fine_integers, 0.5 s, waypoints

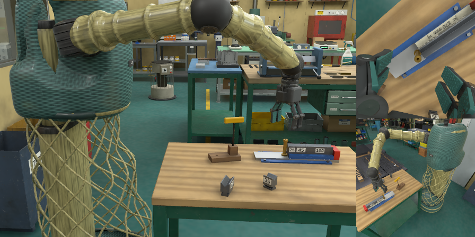R 833 -43 152, -1 1 -100, 68 -73 -1, 87. Base. Camera 632 -1389 563, -16 94 -29, 99 17 -1
83259,-4320,15154,-29123,-11399,39,8676,0,0,0

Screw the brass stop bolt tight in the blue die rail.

81529,-4460,21849,-29100,-11375,124,11200,-2,1,1
